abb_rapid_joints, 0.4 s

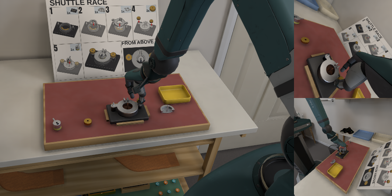R joints 4 46 114 -18 -11, 597 -31 78, 1 -12 -99, 100 8 0, 18, tips 17 22 124, 16 67 125, 6 44 74. Torso joints 716. Base. Camera -46 398 689, 63 -47 -62, -53 -84 9
MoveAbsJ [4.2,46.1,114.4,-18.1,-11.0], vmax, fine, tool0;
g_MoveTo 17.7;
Set_thumb [16.7,22.5,124.2];
Set_index [15.6,66.7,125.0];
Set_middle [6.5,43.7,74.2];
Set_torso [716.3];
Set_base [0.0,0.0,0.0];

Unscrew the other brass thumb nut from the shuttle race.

MoveAbsJ [5.5,46.1,114.3,-18.0,-10.9], vmax, fine, tool0;
g_MoveTo 15.4;
Set_thumb [14.4,25.7,124.2];
Set_index [15.5,68.6,125.0];
Set_middle [6.4,43.7,74.3];
Set_base [0.2,0.0,0.0];
